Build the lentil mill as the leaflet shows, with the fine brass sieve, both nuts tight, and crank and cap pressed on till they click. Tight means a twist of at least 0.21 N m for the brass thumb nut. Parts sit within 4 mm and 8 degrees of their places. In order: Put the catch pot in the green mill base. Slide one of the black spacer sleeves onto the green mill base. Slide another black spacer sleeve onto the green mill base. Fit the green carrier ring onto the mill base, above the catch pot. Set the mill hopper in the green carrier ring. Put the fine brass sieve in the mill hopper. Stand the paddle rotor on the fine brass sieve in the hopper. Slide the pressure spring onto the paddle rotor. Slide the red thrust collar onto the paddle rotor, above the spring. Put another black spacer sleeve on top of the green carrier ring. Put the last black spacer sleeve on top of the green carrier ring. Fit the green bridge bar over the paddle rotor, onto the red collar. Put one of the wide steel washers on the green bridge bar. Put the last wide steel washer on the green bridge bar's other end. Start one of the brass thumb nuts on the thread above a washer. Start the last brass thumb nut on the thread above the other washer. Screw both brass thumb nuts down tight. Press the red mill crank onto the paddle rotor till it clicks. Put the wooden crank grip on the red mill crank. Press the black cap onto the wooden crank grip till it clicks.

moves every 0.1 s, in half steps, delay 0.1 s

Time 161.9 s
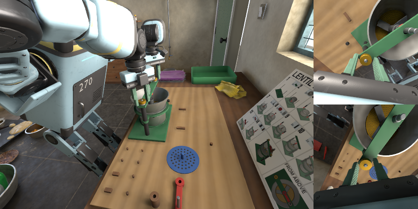C532 R483569364500600500583500556039e453492297 L493569421500600500413500450039e497520498

R519516466500506500500 L527474528500496500500
R529536448500508500500 L543482541500494500500
R536548434500510500500 L553494551500494500500
R539556424500510500500 L551508550500494500500
R542560421500510500503 L545524544500494500494
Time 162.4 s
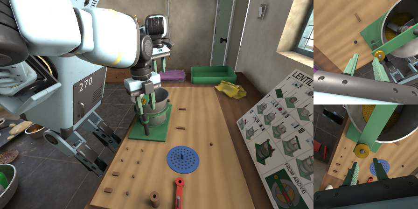C532 R489575354500600500586500552039e450498290 L502564430500600500415500447039e494519506

R542560421500510500500e490534474 L535550534502494501500e489522528
R542560421500512500500 L525574527502492501500e491530520
R542558421498512499500 L514592515501492498500e494538513
R542558421498510499500 L507600504501492498500e498544506
R542558421501510498500 L503604499500492500500e501546498
